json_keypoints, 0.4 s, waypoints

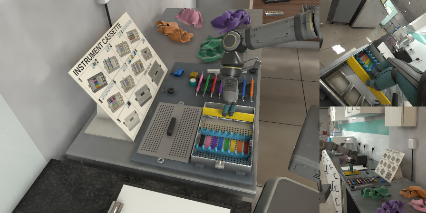R 385 205 66, 5 2 -100, -32 95 0, 0, tips 12 31 104, 18 43 105, 2 43 105. Base. Camera 189 779 642, 48 -57 -67, -82 -56 -11
{"arm": {"points": [379.5, 203.3, 186.1, 388.5, 195.7, 66.3, 382.0, 214.7, 66.2], "thumb": [12.1, 30.9, 104.2], "index": [18.0, 43.5, 104.6], "middle": [1.6, 42.7, 105.1]}, "base": [0.0, 0.0, 0.000]}

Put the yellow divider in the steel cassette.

{"arm": {"points": [374.5, 201.1, 185.9, 387.8, 195.2, 66.4, 381.1, 214.6, 66.5], "thumb": [12.9, 48.6, 97.1], "index": [16.8, 33.2, 100.0], "middle": [3.8, 34.2, 100.6]}, "base": [0.1, 0.0, 0.000]}
